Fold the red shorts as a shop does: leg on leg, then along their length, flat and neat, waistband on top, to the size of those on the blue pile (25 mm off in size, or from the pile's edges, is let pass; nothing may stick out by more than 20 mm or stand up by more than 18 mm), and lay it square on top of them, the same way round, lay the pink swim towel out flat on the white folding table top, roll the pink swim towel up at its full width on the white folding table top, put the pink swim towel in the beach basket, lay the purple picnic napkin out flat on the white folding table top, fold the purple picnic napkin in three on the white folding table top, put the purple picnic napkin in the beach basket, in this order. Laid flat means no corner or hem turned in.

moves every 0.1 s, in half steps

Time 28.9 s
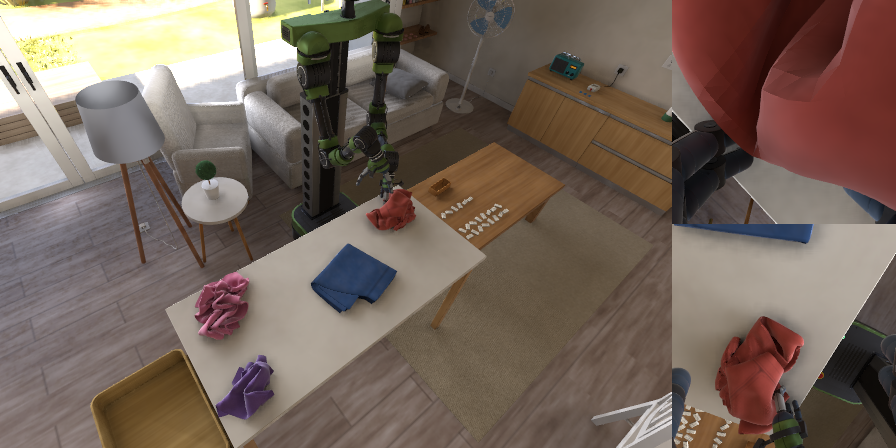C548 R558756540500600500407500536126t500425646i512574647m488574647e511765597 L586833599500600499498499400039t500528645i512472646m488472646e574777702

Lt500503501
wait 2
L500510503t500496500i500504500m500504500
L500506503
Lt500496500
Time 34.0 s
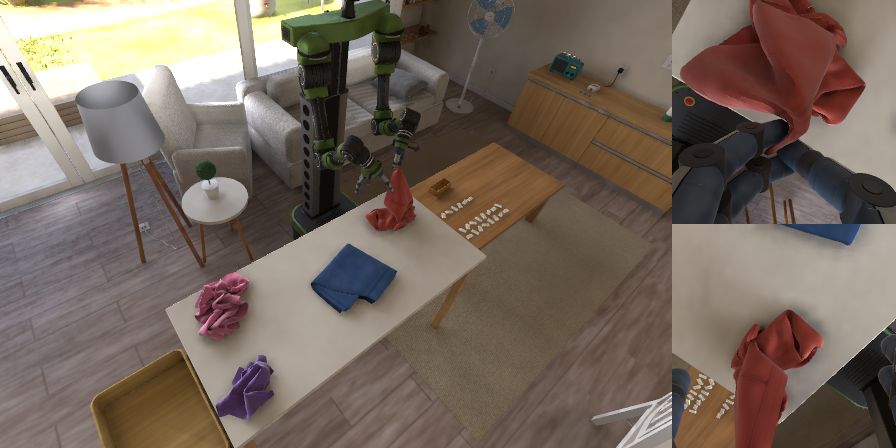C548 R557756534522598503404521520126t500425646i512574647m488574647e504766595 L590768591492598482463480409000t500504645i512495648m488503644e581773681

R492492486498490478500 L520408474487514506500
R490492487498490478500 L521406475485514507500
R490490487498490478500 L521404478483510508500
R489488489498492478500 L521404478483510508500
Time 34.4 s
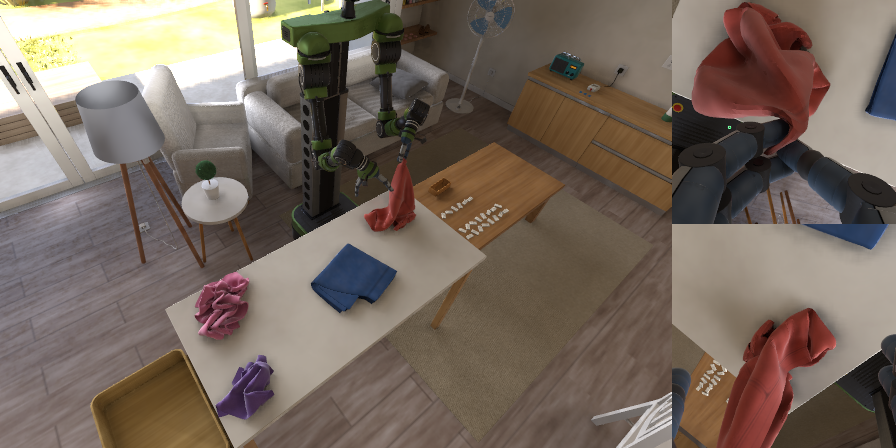C548 R556755532532595503406531515126t500425646i512574647m488574647e501766595 L593755587488596476458473413000t500504645i512495648m488503644e587769671

R489486489497492477500 L519404480485510510500
R487486490497494477500 L521404481485510510500
R486484488497494477500 L521404481485508510500
R484482490499494476500 L522404483485508510500
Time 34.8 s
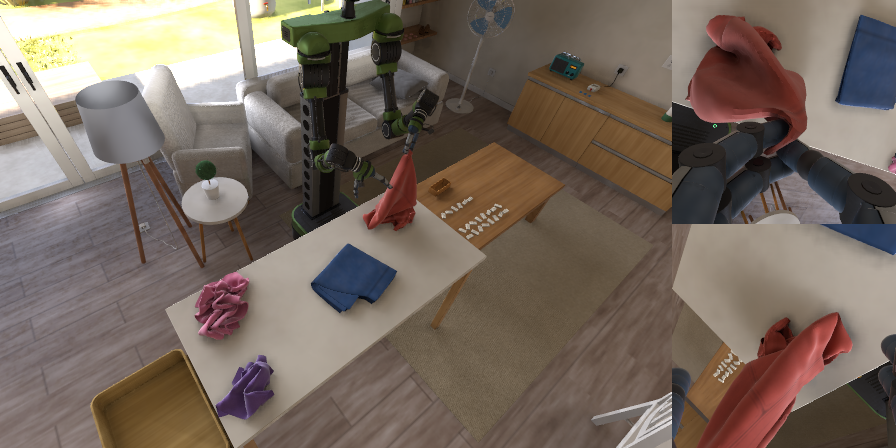C548 R554752529545589504411544510126t500425646i512574647m488574647e498766594 L596738582481593468455462419000t500503645i512495648m488503644e594763661

R483482491497494474500 L522404483485508510500
R483480491497496474500 L522404483483510508500
R481480489496496475500 L520404484483510508500
R479478489496496475500 L519404482483510508500
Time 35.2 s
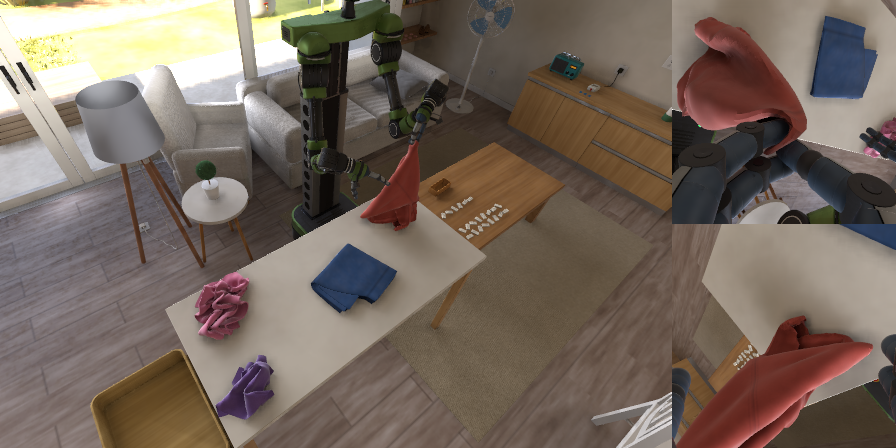C548 R552749527557582504418556507126t500425646i512574647m488574647e494767594 L599722578475589461453453425000t500503645i512495648m488503644e601756653

R477476490496496475500 L519404482485508510500
R475474491496498475500 L521402481485508510500
R476472489495500474500 L519402482485508510500
R474472490495500474500 L517404486485508510500
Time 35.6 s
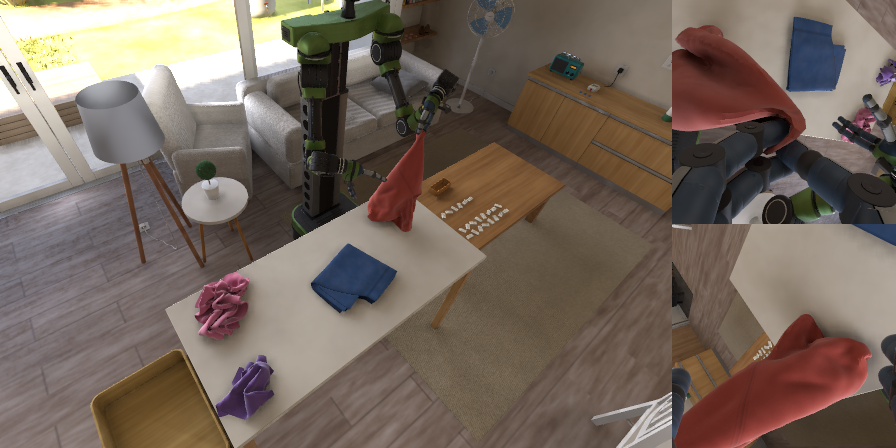C548 R548745525567574503426567504126t500425646i512574647m488574647e491767595 L603706575468584455452445431000t500503644i512495648m488503644e608747647

R471470490496500472500 L513408490486506508500
R470468491496500472500 L511410494486504508500
R467468490496500472500 L509412495488504507500
R466468489495502474500 L509412495489504509500
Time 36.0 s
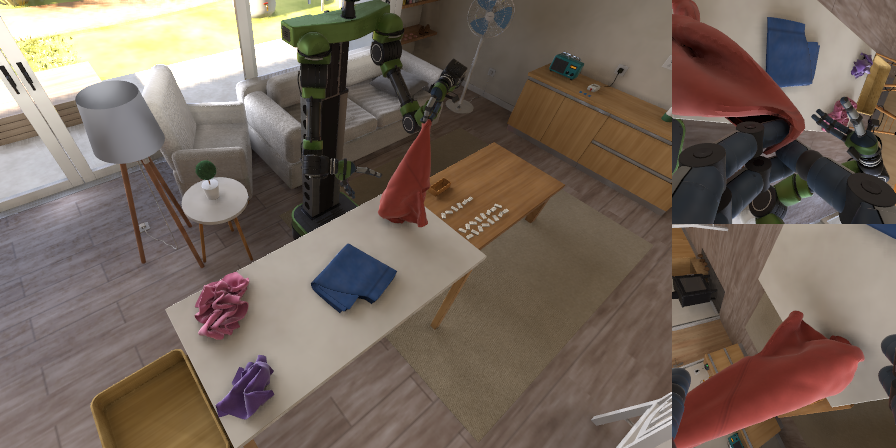C548 R544739523578563501437578502126t500425646i512574647m488574647e488767595 L604691573463579451453438437000t500503644i512495648m488503644e614738642

R464466490495502474500 L509412495489504509500
R461466490493504472500 L509412495489504509500
R460466491493504472500 L509414495489506509500
R457464491493504472500 L509412495489506509500
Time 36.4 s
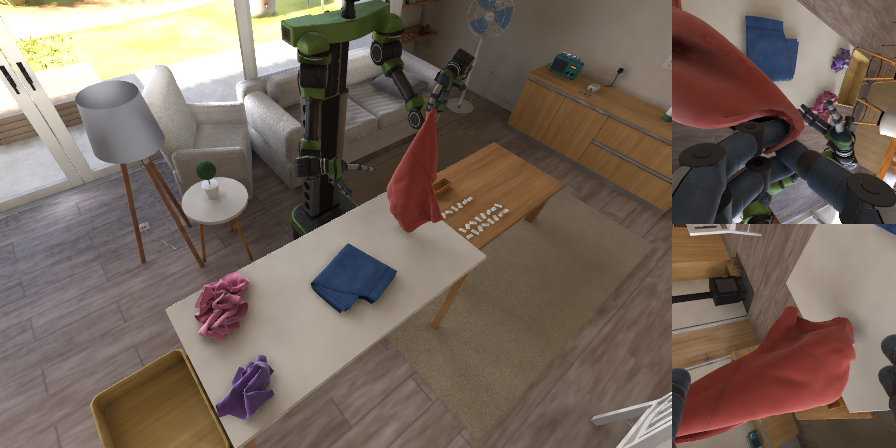C548 R538734521586550498450586500126t500425646i512574647m488574647e485767596 L606677571458574448454433442000t500503644i512495648m488503644e619729638

R455464492493504472500 L509412495488504507500
R453462492495506471500 L509412495486504508500
R451462493495506471500 L509412495486504508500
R448462492495506471500 L509412495487504510500
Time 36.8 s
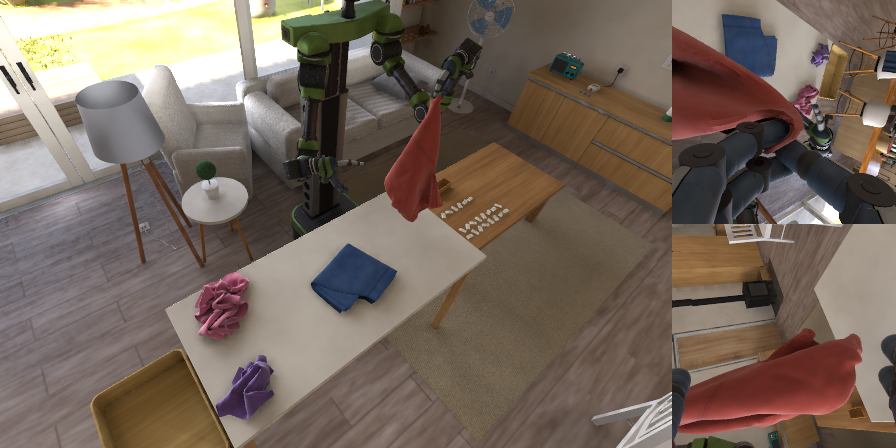C548 R532728519592538494462593499126t500425646i512574647m488574647e482768597 L607665569454569445456428446000t500503644i512495648m488503644e624719635

R449464494495506474500 L509416495489504509500
R463476496495504481500 L507440499
R479486499 L504466502
hold
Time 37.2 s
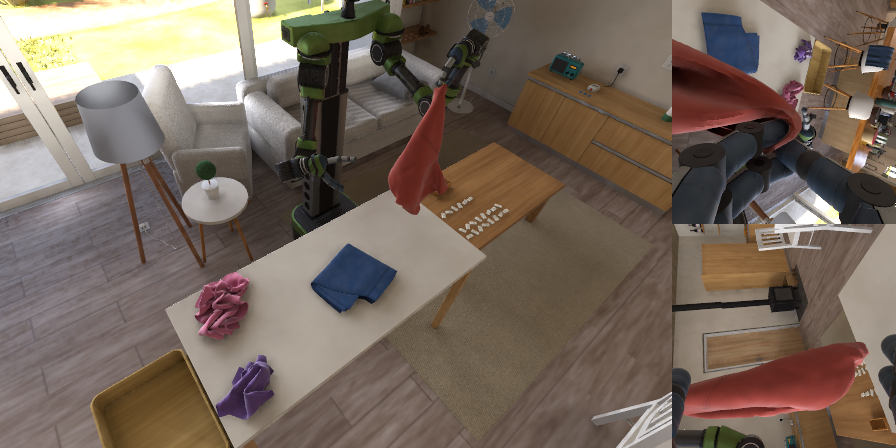C548 R524722517597524491475597497126t500425646i512574647m488574647e480768597 L608652568450565442458424451000t500502644i512495648m488503644e626711633

hold
hold
hold
hold
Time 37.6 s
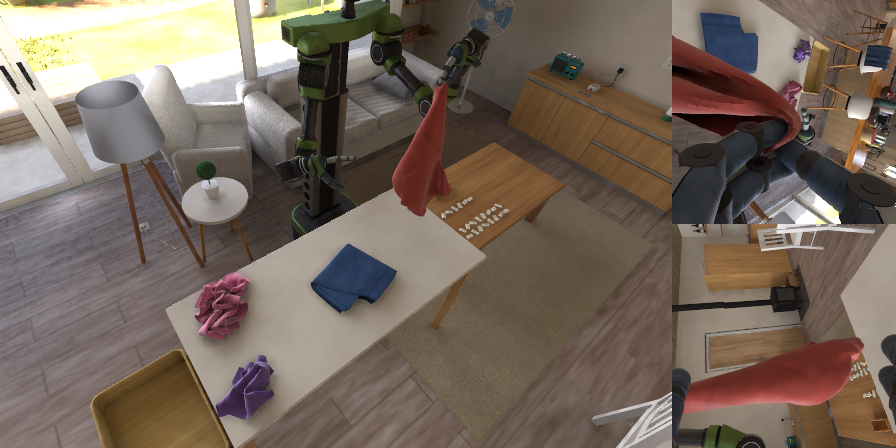C548 R524722517597524491476597497126t500425646i512574647m488574647e480768597 L608651568450564442458423451000t500502644i512495648m488503644e626711633

hold
R502500506 L499500506
hold
hold
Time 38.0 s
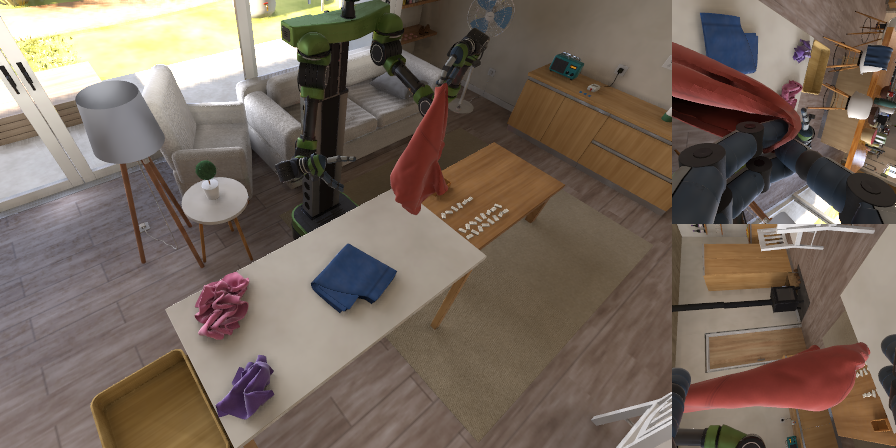C548 R524722517597524491476597497126t500425646i512574647m488574647e480768597 L608651568450564442458423451000t500502644i512495648m488503644e626711633

hold
hold
hold
hold
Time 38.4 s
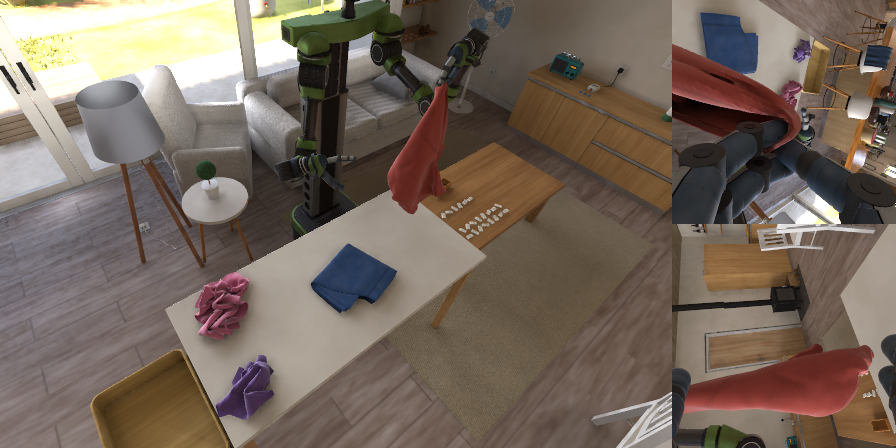C548 R524722517597524491476597497126t500425646i512574647m488574647e480768597 L608651568450564442458423451000t500502644i512495648m488503644e626711633

hold
hold
hold
hold
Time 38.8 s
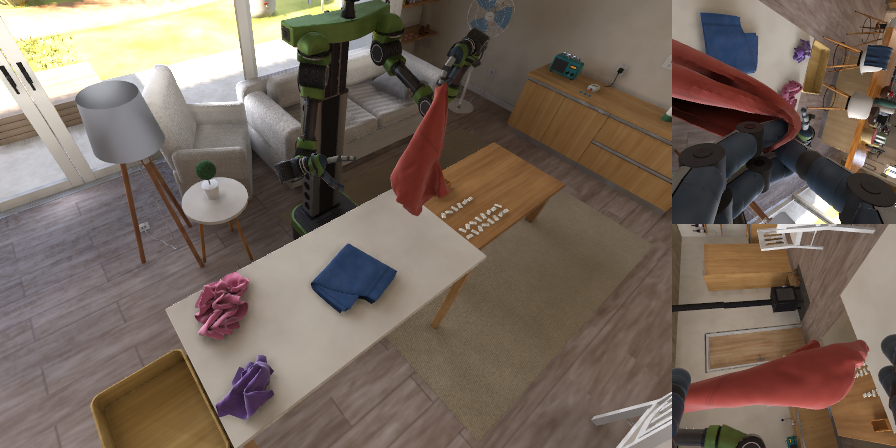C548 R524722517597524491476597497126t500425646i512574647m488574647e480768597 L608651568450564442458423451000t500502644i512495648m488503644e626711633

hold
hold
hold
hold
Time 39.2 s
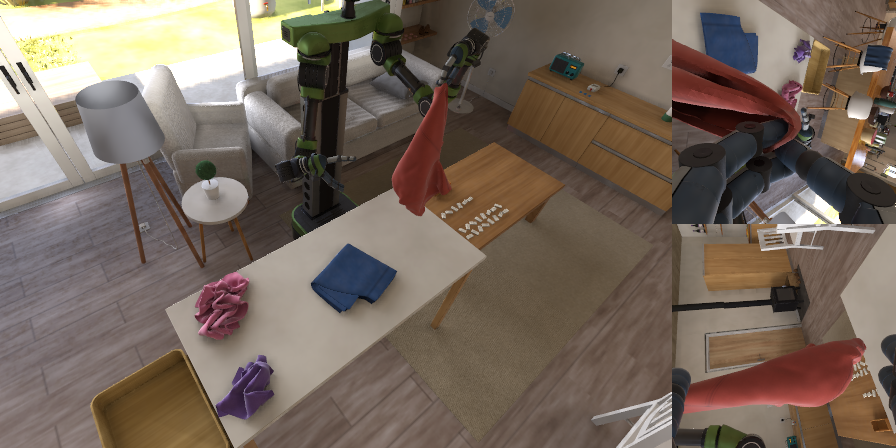C548 R524722517597524491476597497126t500425646i512574647m488574647e480768597 L608651568450564442458423451000t500502644i512495648m488503644e626711633

hold
hold
hold
hold
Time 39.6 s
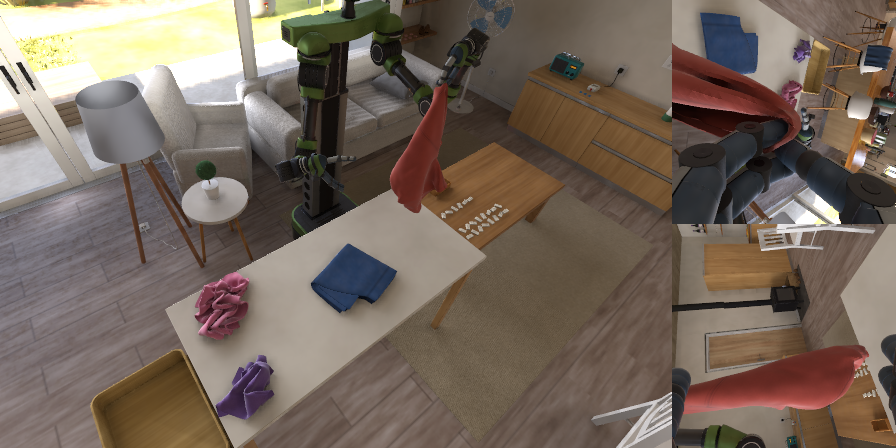C548 R524722517597524491476597497126t500425646i512574647m488574647e480768597 L608651568450564442458423451000t500502644i512495648m488503644e626711633

hold
hold
hold
hold
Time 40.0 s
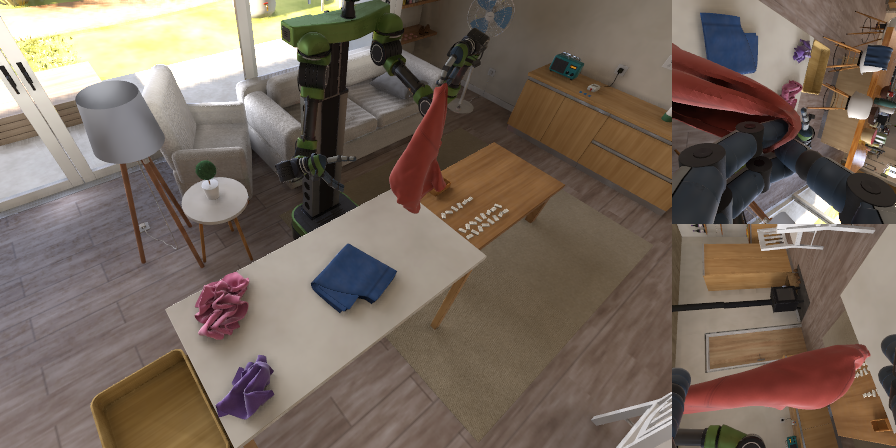C548 R524722517597524491476597497126t500425646i512574647m488574647e480768597 L608651568450564442458423451000t500502644i512495648m488503644e626711633

hold
hold
hold
hold
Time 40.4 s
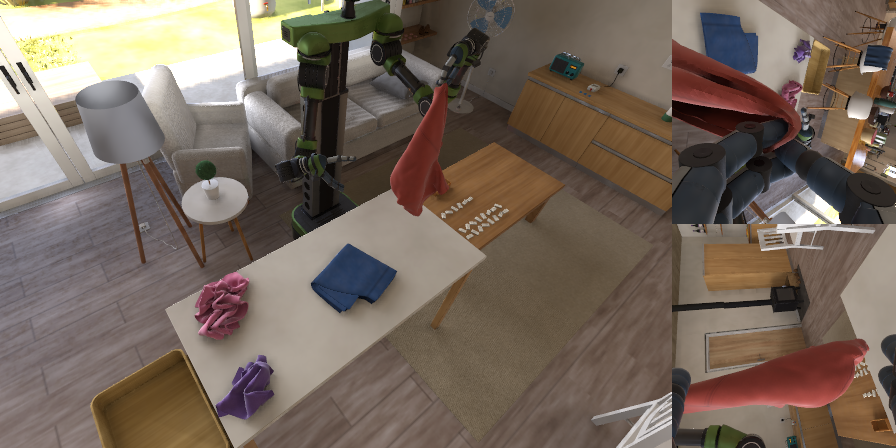C548 R524722517597524491476597497126t500425646i512574647m488574647e480768597 L608651568450564442458423451000t500502644i512495648m488503644e626711633

hold
hold
hold
hold
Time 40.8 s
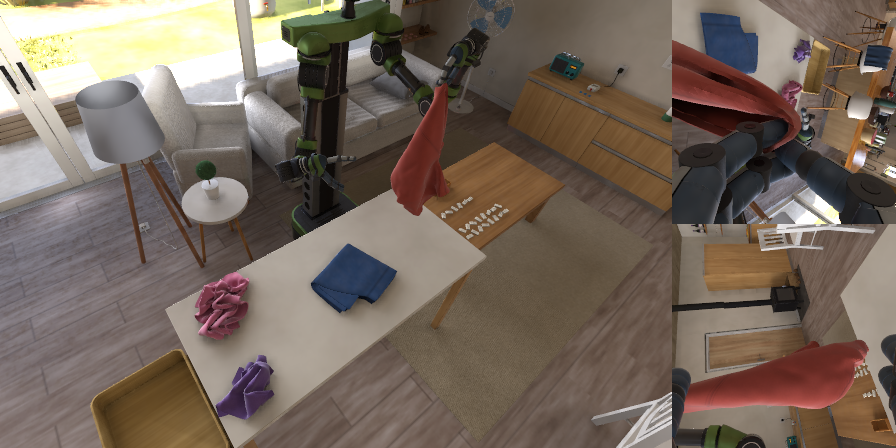C548 R524722517597524491476597497126t500425646i512574647m488574647e480768597 L608651568450564442458423451000t500502644i512495648m488503644e626711633

hold
hold
hold
hold
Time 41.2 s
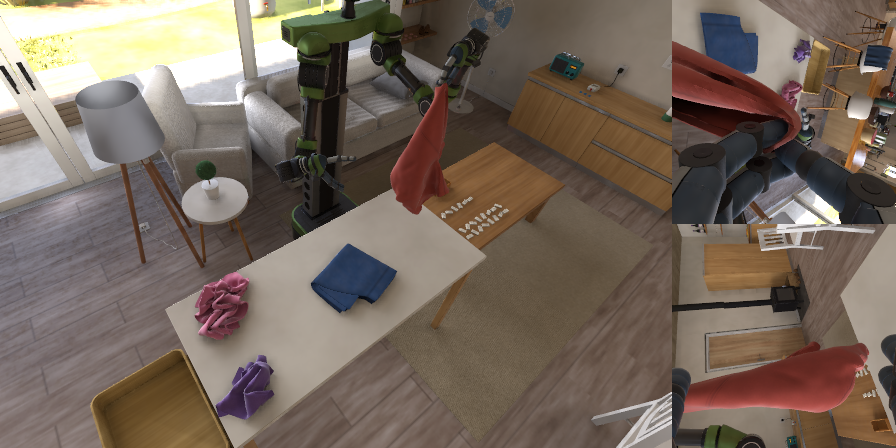C548 R524722517597524491476597497126t500425646i512574647m488574647e480768597 L608651568450564442458423451000t500502644i512495648m488503644e626711633

hold
hold
hold
hold
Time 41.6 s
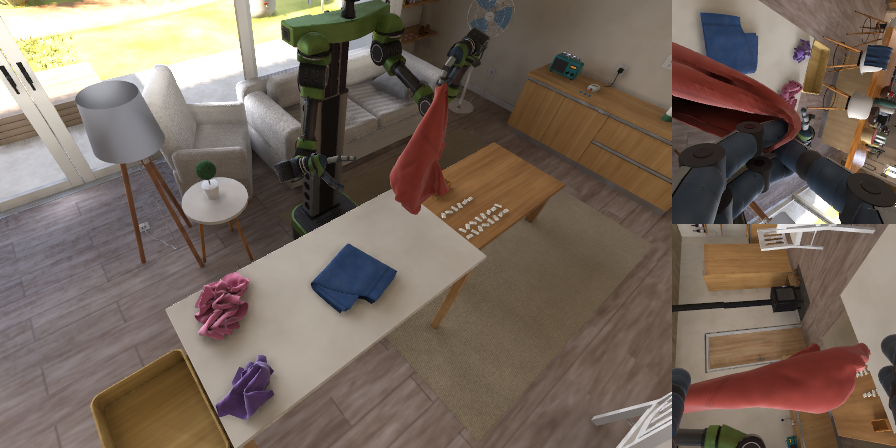C548 R524722517597524491476597497126t500425646i512574647m488574647e480768597 L608651568450564442458423451000t500502644i512495648m488503644e626711633

hold
hold
hold
hold
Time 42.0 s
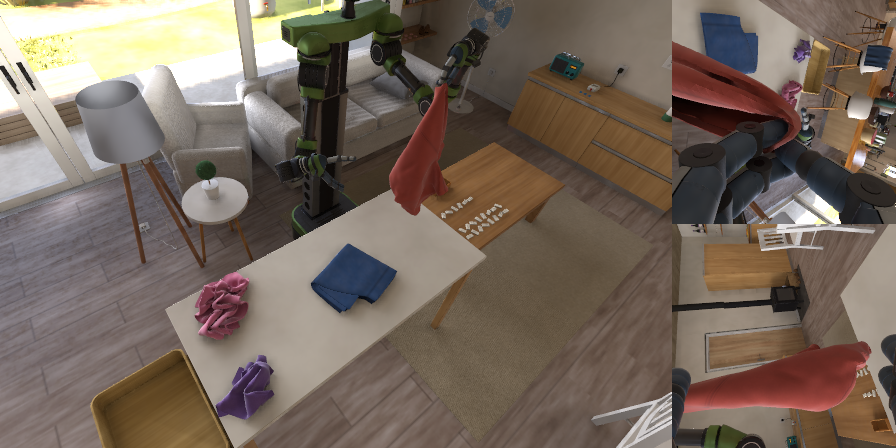C548 R524722517597524491476597497126t500425646i512574647m488574647e480768597 L608651568450564442458423451000t500502644i512495648m488503644e626711633

hold
hold
hold
hold
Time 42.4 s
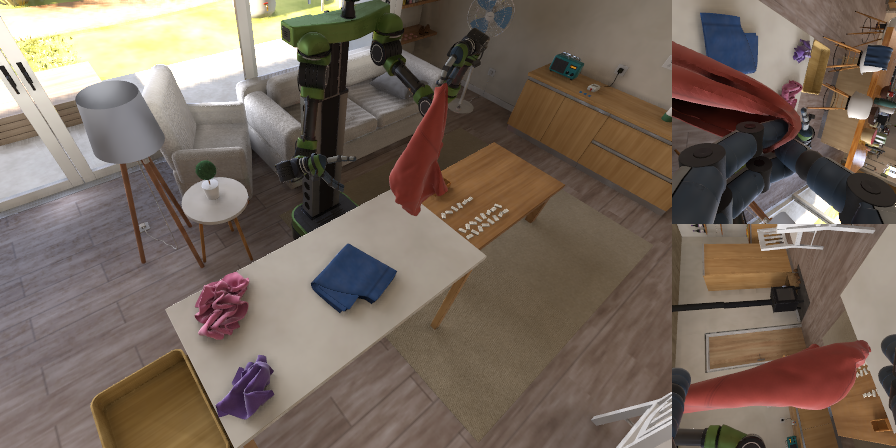C548 R524722517597524491476597497126t500425646i512574647m488574647e480768597 L608651568450564442458423451000t500502644i512495648m488503644e626711633

hold
hold
hold
hold
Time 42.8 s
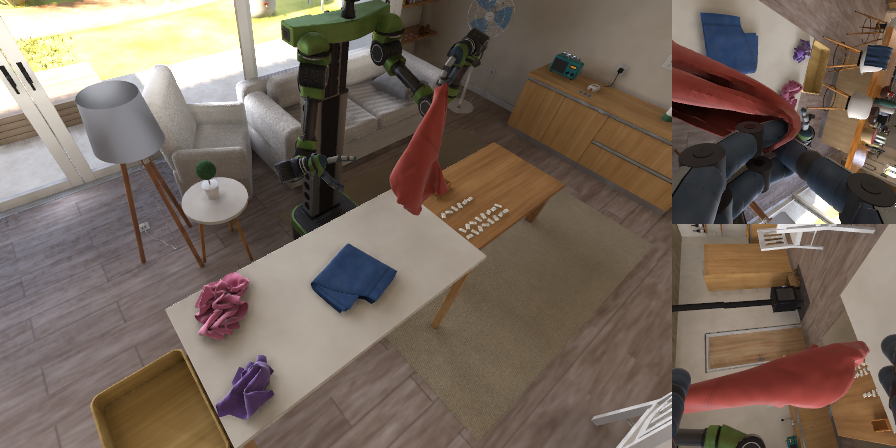C548 R524722517597524491476597497126t500425646i512574647m488574647e480768597 L608651568450564442458423451000t500502644i512495648m488503644e626711633

hold
hold
hold
hold
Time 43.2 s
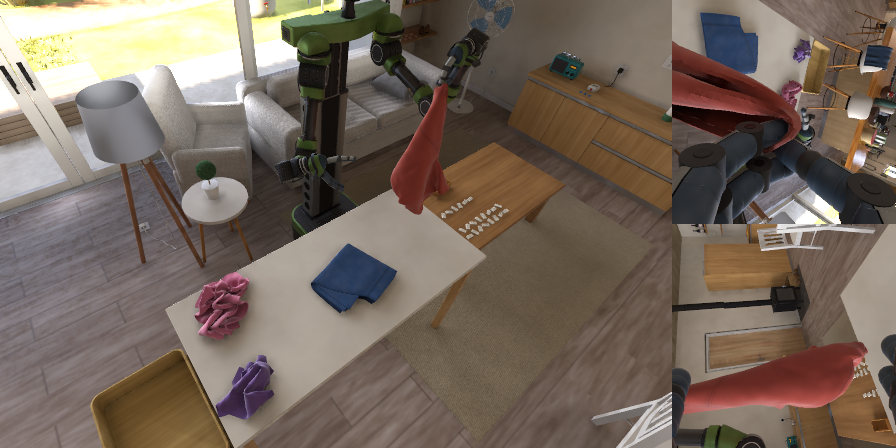C548 R524722517597524491476597497126t500425646i512574647m488574647e480768597 L608651568450564442458423451000t500502644i512495648m488503644e626711633

hold
hold
hold
hold
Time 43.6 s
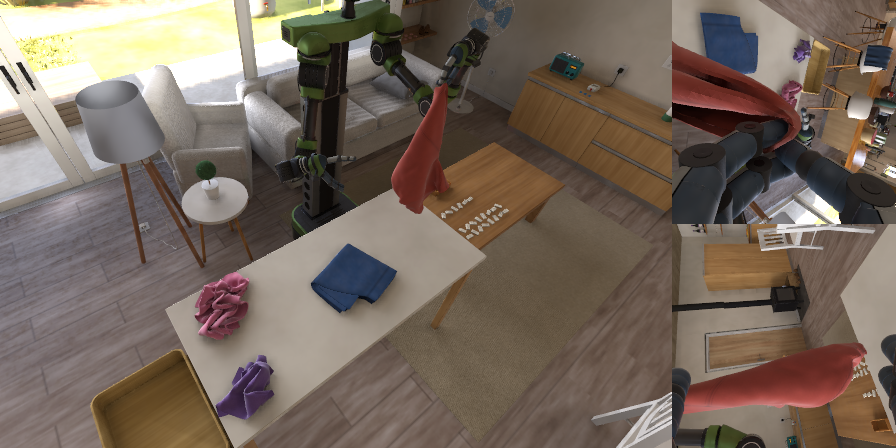C548 R524722517597524491476597497126t500425646i512574647m488574647e480768597 L608651568450564442458423451000t500502644i512495648m488503644e626711633

hold
hold
hold
hold
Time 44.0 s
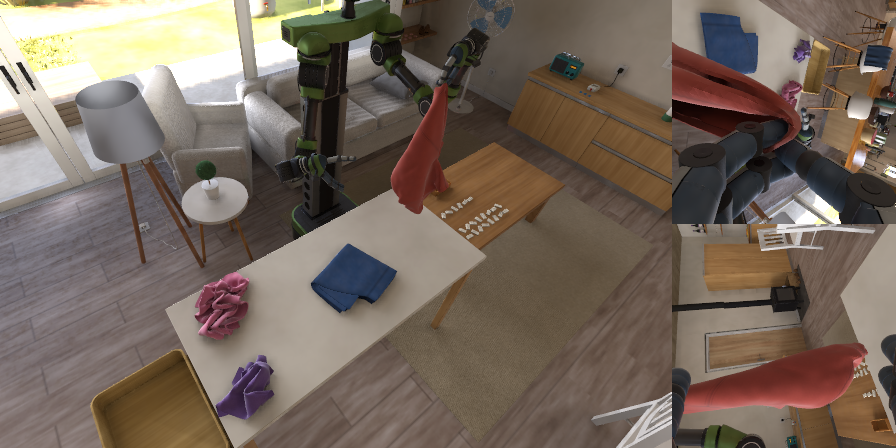C548 R524722517597524491476597497126t500425646i512574647m488574647e480768597 L608651568450564442458423451000t500502644i512495648m488503644e626711633

hold
hold
hold
hold
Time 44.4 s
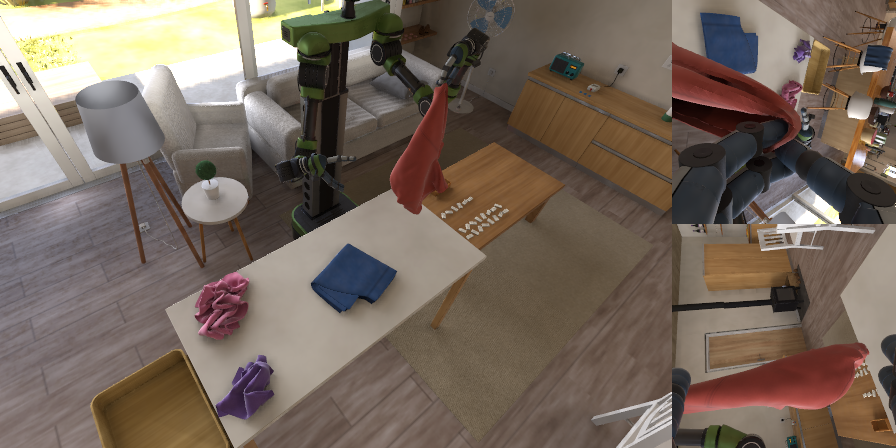C548 R524722517597524491476597497126t500425646i512574647m488574647e480768597 L608651568450564442458423451000t500502644i512495648m488503644e626711633

hold
hold
hold
hold
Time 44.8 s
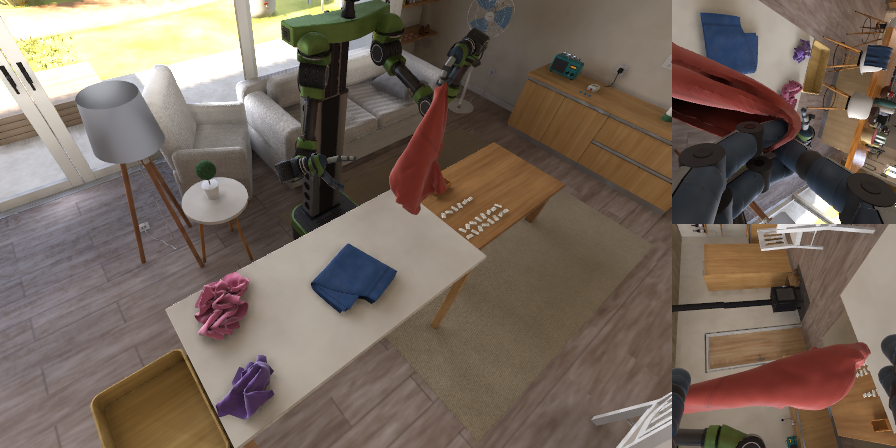C548 R524722517597524491476597497126t500425646i512574647m488574647e480768597 L608651568450564442458423451000t500502644i512495648m488503644e626711633

hold
hold
hold
hold
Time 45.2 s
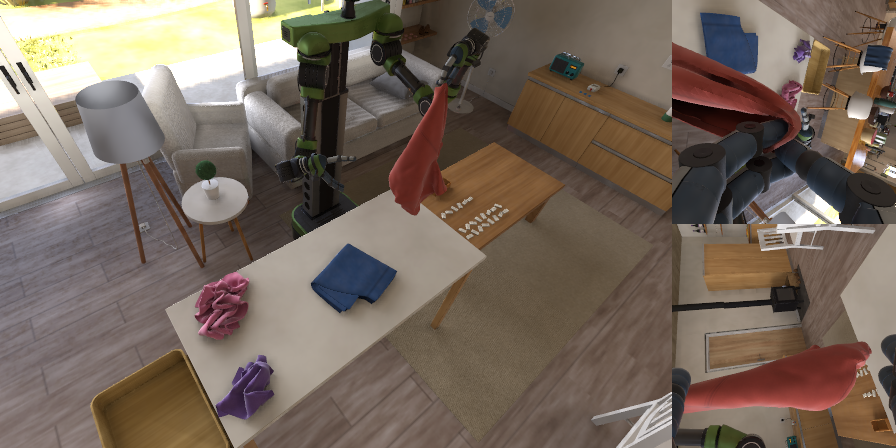C548 R524722517597524491476597497126t500425646i512574647m488574647e480768597 L608651568450564442458423451000t500502644i512495648m488503644e626711633

hold
hold
hold
hold
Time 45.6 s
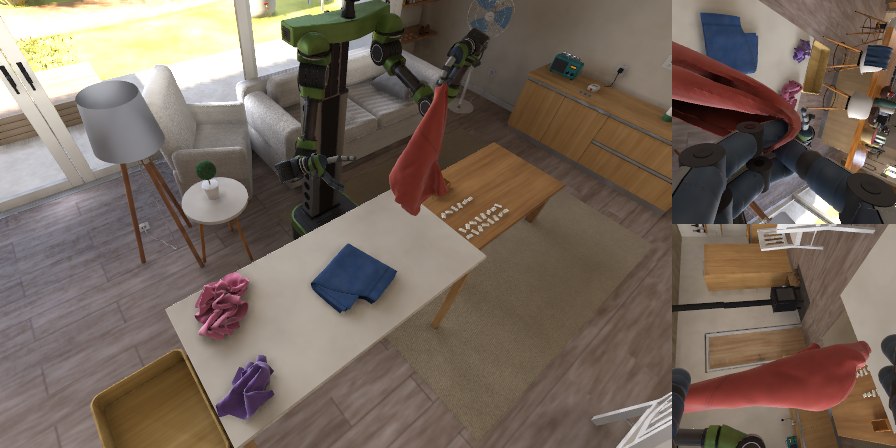C548 R524722517597524491476597497126t500425646i512574647m488574647e480768597 L608651568450564442458423451000t500502644i512495648m488503644e626711633

hold
hold
hold
hold
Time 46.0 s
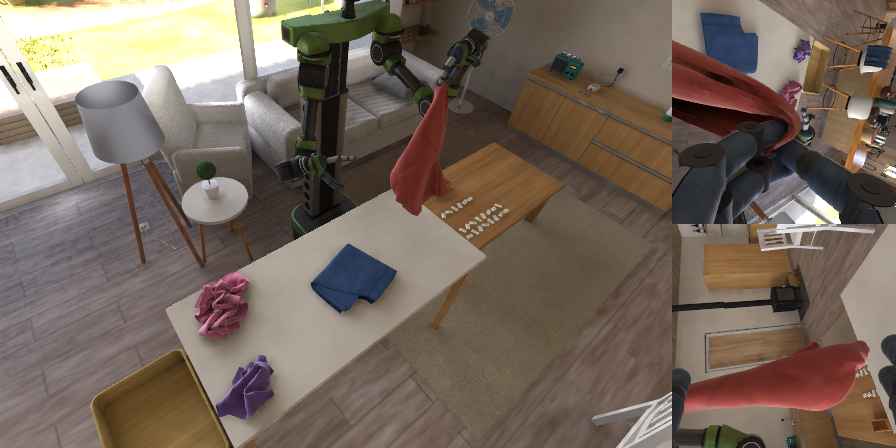C548 R524722517597524491476597497126t500425646i512574647m488574647e480768597 L608651568450564442458423451000t500502644i512495648m488503644e626711633

hold
hold
hold
hold
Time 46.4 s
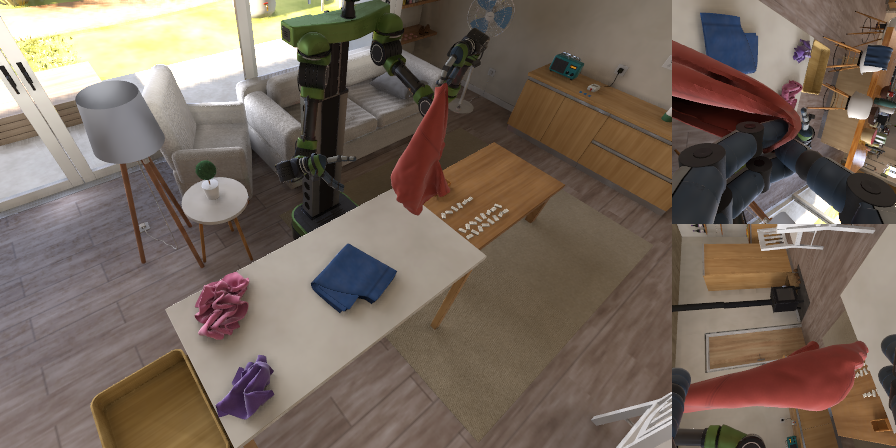C548 R524722517597524491476597497126t500425646i512574647m488574647e480768597 L608651568450564442458423451000t500502644i512495648m488503644e626711633

hold
hold
hold
hold
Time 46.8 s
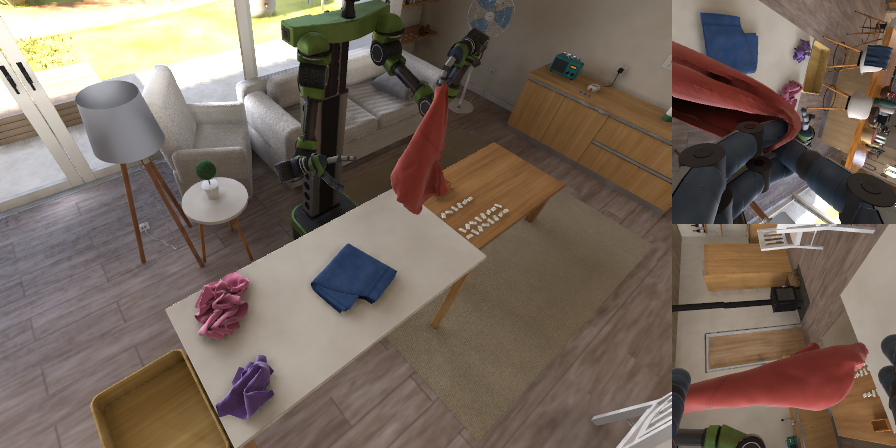C548 R524722517597524491476597497126t500425646i512574647m488574647e480768597 L608651568450564442458423451000t500502644i512495648m488503644e626711633

hold
hold
hold
hold
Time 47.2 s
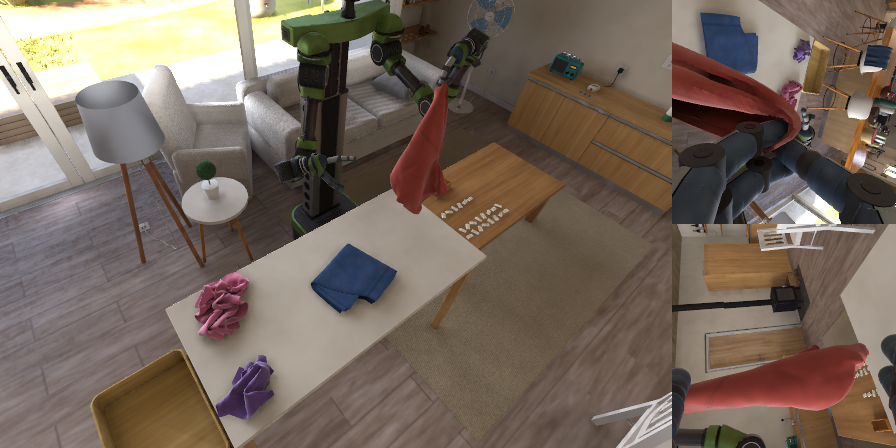C548 R524722517597524491476597497126t500425646i512574647m488574647e480768597 L608651568450564442458423451000t500502644i512495648m488503644e626711633

hold
hold
hold
hold
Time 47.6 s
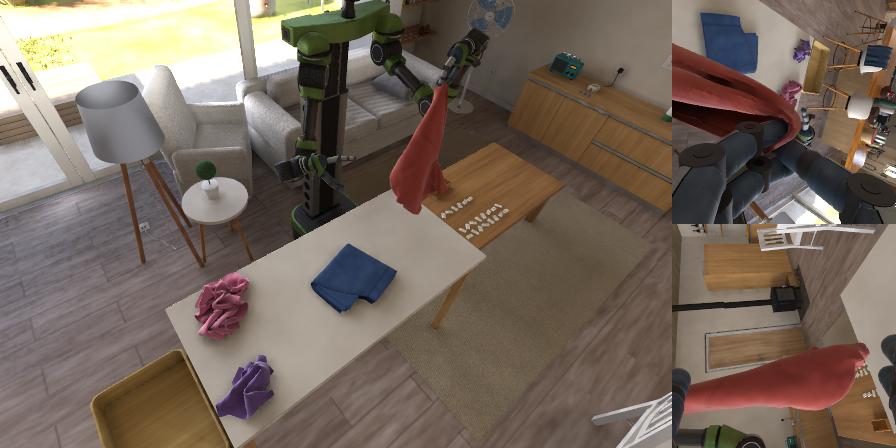C548 R524722517597524491476597497126t500425646i512574647m488574647e480768597 L608651568450564442458423451000t500502644i512495648m488503644e626711633

hold
hold
hold
hold
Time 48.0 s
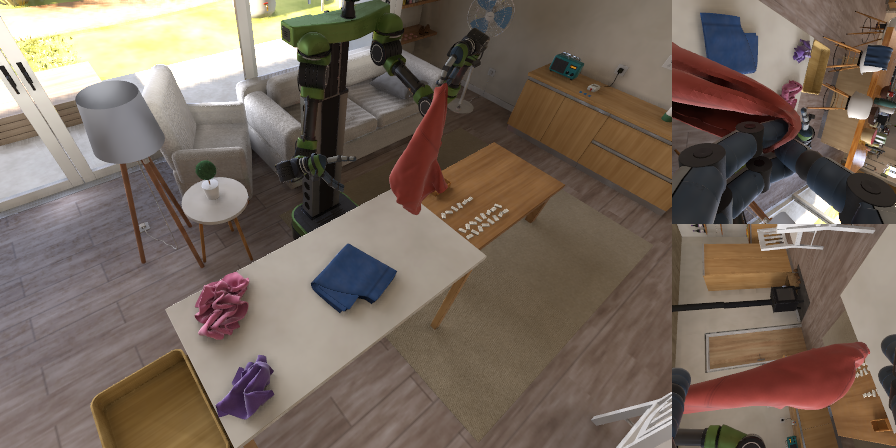C548 R524722517597524491476597497126t500425646i512574647m488574647e480768597 L608651568450564442458423451000t500502644i512495648m488503644e626711633

hold
hold
hold
hold
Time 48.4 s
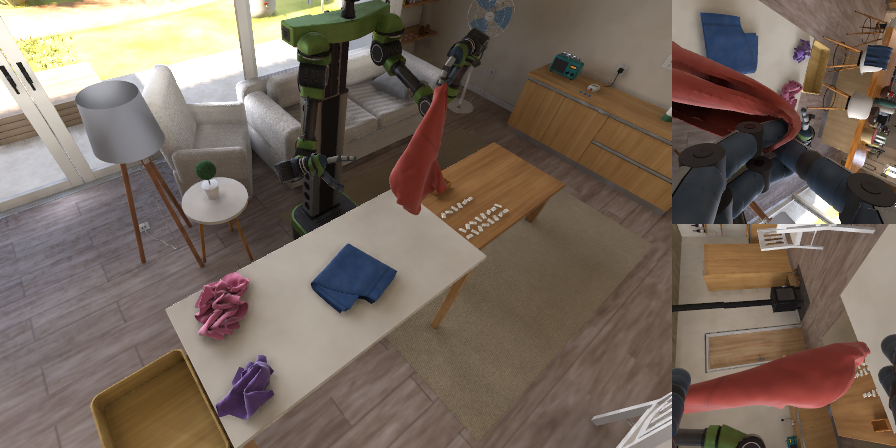C548 R524722517597524491476597497126t500425646i512574647m488574647e480768597 L608651568450564442458423451000t500502644i512495648m488503644e626711633

R517526502488502507500
R532552502476504514500
R544572504466504519500
R548578506462502520500
